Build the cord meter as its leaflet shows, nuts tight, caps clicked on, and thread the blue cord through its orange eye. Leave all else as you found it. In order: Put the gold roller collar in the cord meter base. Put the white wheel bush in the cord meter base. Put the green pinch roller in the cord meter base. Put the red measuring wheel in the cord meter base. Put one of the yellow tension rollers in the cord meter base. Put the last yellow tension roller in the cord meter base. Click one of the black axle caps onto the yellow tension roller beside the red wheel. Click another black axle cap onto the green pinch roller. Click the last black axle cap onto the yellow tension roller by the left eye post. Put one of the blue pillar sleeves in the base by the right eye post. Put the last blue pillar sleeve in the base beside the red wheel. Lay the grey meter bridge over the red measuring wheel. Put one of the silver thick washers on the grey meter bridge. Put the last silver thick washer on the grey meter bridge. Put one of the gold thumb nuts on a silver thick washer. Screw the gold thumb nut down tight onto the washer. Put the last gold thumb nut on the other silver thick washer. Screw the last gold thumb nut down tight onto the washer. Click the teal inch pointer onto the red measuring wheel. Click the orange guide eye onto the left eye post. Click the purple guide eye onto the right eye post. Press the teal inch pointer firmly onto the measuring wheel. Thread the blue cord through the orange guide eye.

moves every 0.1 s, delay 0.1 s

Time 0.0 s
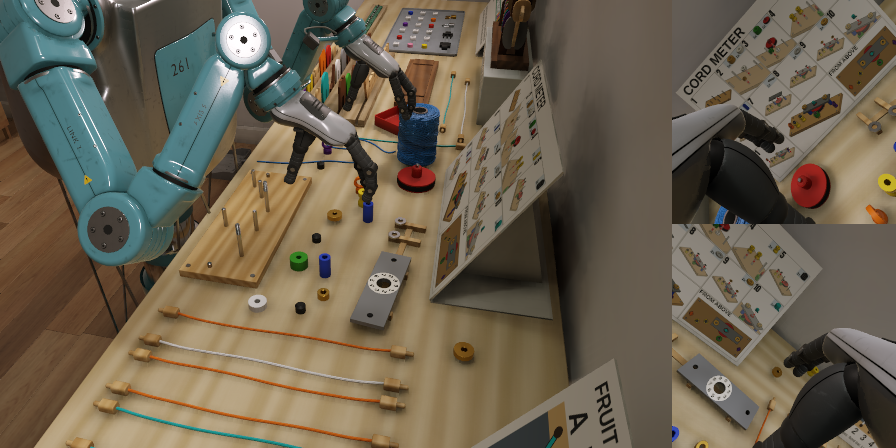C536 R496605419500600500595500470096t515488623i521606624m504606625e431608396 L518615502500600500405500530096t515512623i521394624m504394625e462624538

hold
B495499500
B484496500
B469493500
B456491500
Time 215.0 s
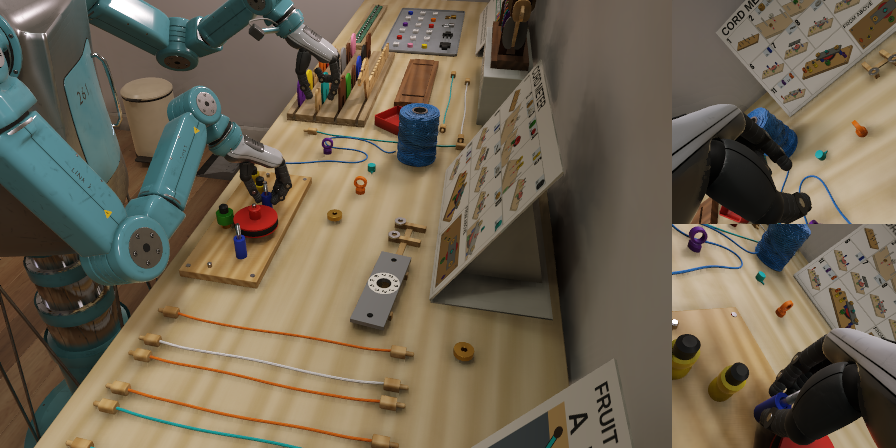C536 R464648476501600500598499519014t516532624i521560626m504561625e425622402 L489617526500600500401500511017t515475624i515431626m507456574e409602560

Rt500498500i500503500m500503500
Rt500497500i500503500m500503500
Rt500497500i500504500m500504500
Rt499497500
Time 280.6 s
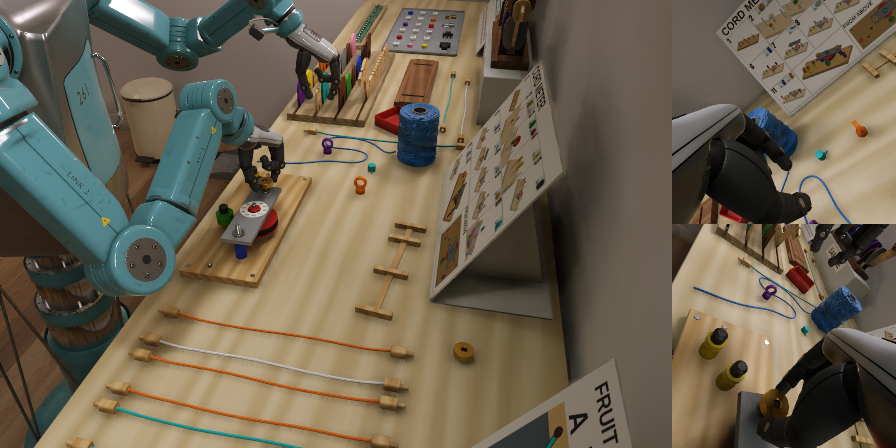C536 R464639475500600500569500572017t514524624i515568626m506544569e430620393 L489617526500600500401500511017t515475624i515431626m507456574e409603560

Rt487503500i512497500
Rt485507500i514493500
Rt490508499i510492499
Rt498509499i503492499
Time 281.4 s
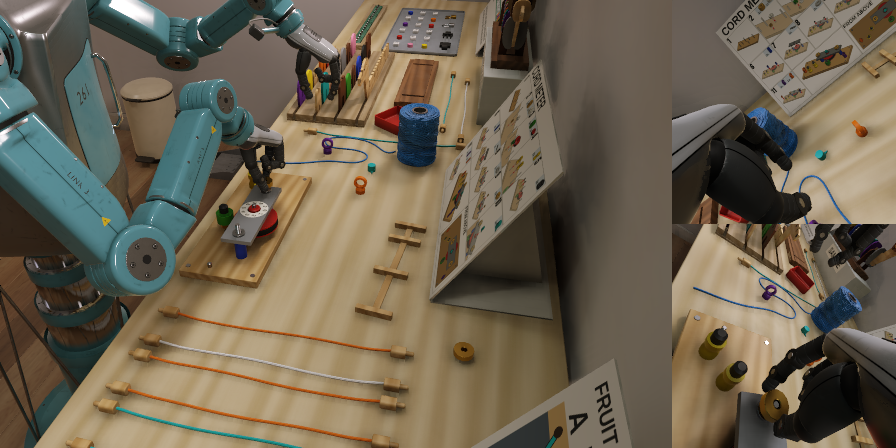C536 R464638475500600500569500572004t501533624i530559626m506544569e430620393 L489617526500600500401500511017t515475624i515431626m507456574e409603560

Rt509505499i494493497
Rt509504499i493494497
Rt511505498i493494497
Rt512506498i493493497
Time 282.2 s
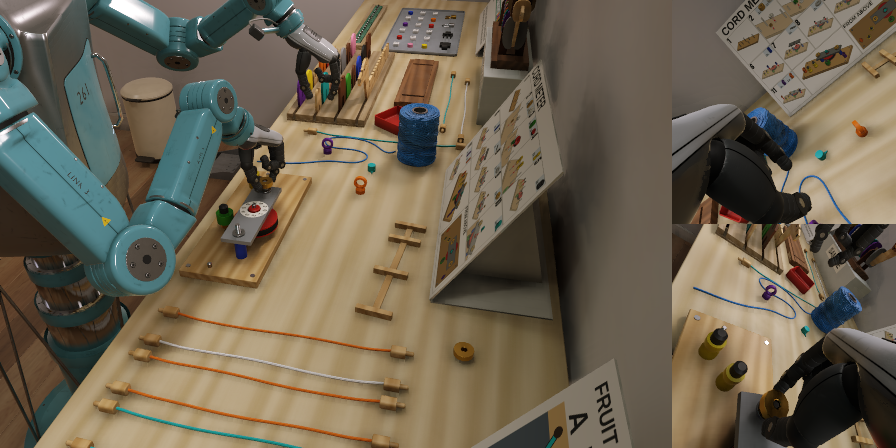C536 R464638475500600500569500572013t511526624i517565626m506544569e430620393 L489617526500600500401500511017t515475624i515431626m507456574e409603560

Rt502497500i499503500
Rt501496500
Rt496498499i505501499
Rt490501500i511498500
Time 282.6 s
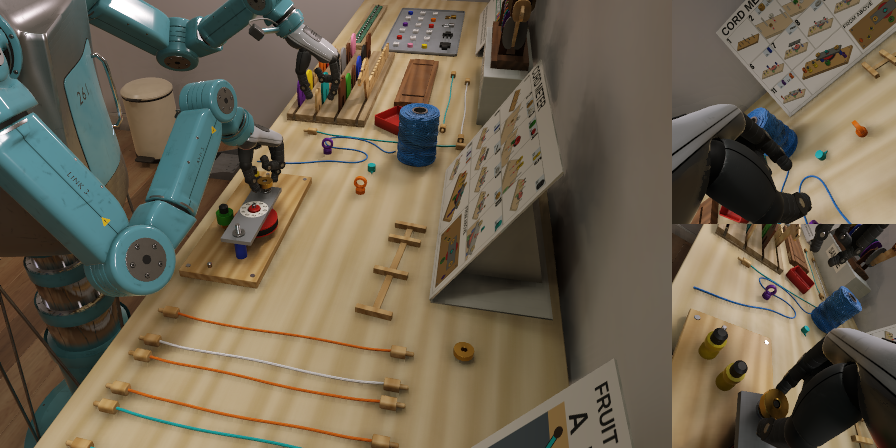C536 R464638475500600500569500572018t514524624i515568626m506544569e430620393 L489617526500600500401500511017t515475624i515431626m507456574e409603560

Rt485506500i514494500
Rt487508500i513493500
Rt494508499i505492499
Rt502509499i498491498
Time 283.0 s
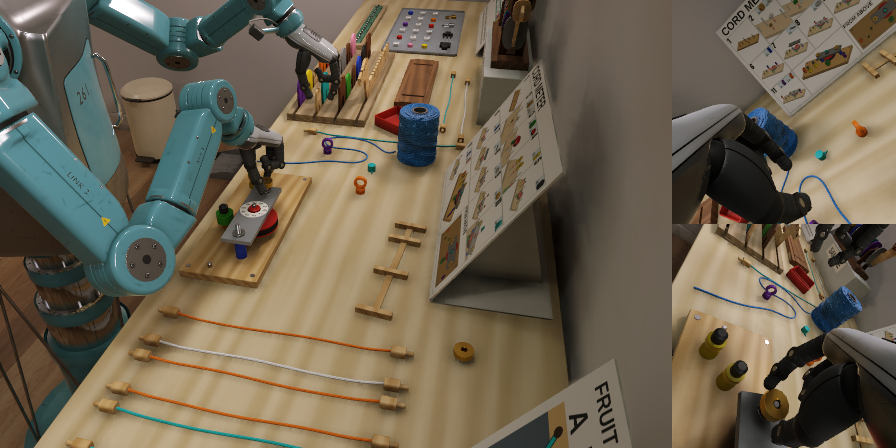C536 R464639475500600500569500572010t498529624i531562626m506544569e430620393 L489617526500600500401500511017t515475624i515431626m507456574e409603560

Rt507510499i494490498
R500500500t509506500
Ri495493498
Rt509505500i494493498
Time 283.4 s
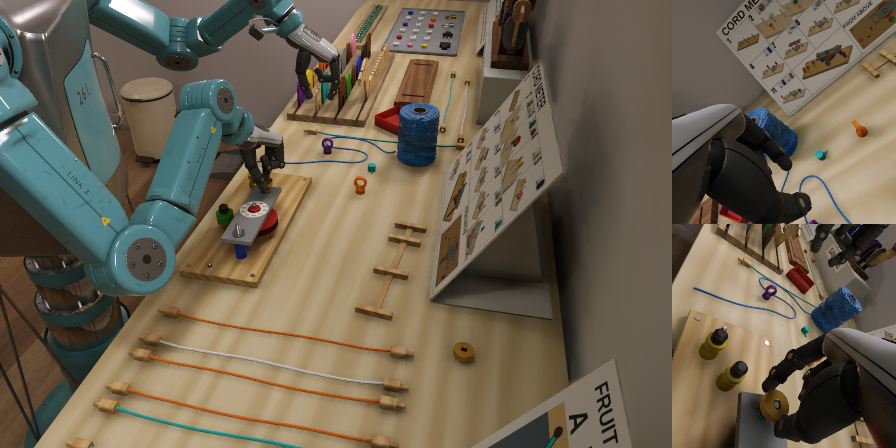C536 R464638475500600500569500572004t500532624i530559626m506544569e430620393 L489617526500600500401500511017t515475624i515431626m507456574e409603560

Rt509505499i493493497
Rt510505499i493493497
Rt511506498i493493496
Rt511507498i493492497
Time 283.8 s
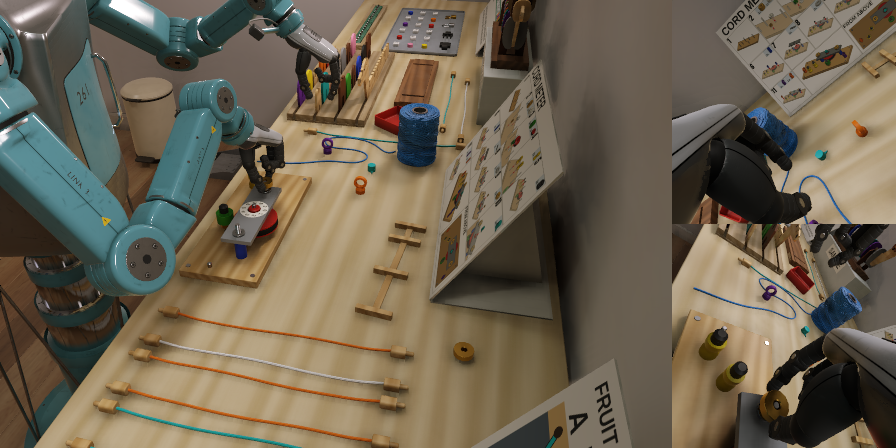C536 R464638475500600500569500572010t505529624i524563626m506544569e430620393 L489617526500600500401500511017t515475624i515431626m507456574e409603560

Rt510508498i494491497
Rt509509497
Rt503500499i497499499
Rt502497500i499502500
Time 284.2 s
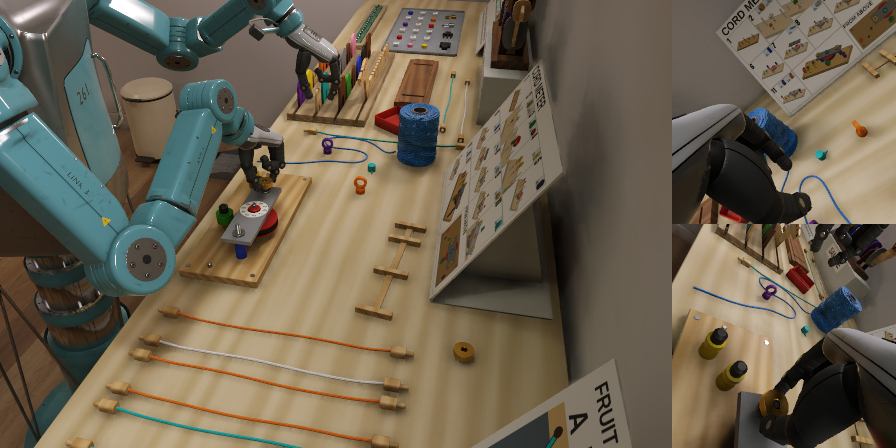C536 R464639475500600500569500572013t514527624i516565626m506544569e430620393 L489617526500600500401500511017t515475624i515431626m507456574e409603560

Rt501495500i500503500
Rt498497500i502502500
Rt492499500i508500500
Rt486504500i513496500
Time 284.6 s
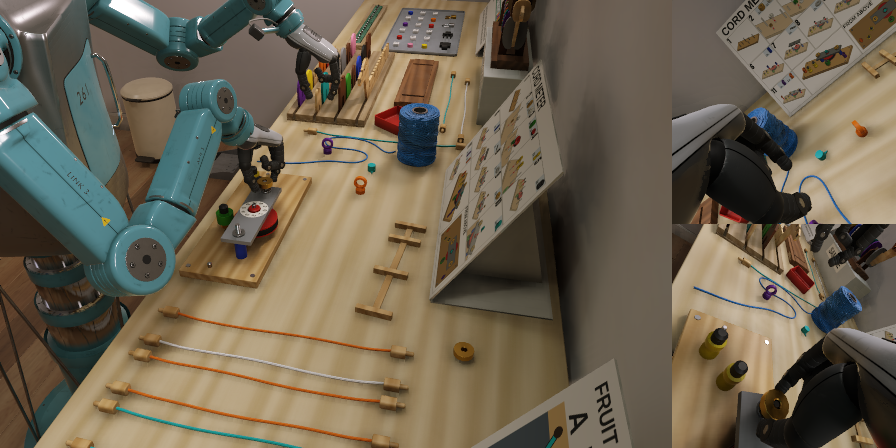C536 R464639475500600500569500572019t514523624i517568626m506544569e430620393 L489617526500600500401500511017t515475624i515431626m507456574e409603560

Rt485508500i514493500
Rt491508500i508492499
Rt499509500i501492499
Rt506510499i495491498
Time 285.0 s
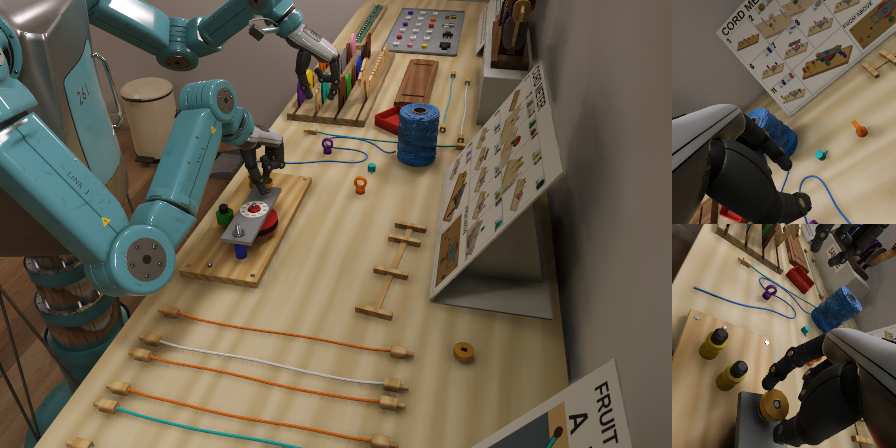C536 R464639475500600500569500572008t498530624i532561625m506544569e430620393 L489617526500600500401500511017t515475624i515431626m507456574e409603560

Rt508510499i494491498
Rt508505500i495493498
Rt508504500i495494498
Rt509504499i495494497
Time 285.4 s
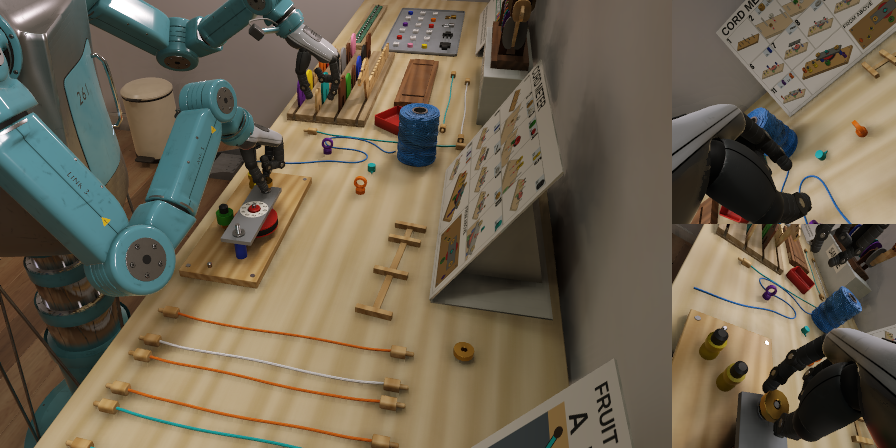C536 R464638475500600500569500572004t501533624i529559626m506544569e430620393 L489617526500600500401500511017t515475624i515431626m507456574e409603560

Rt510505498i494494497
Rt510505498i493494497
Rt511506498i493493497
Rt511507498i494492497
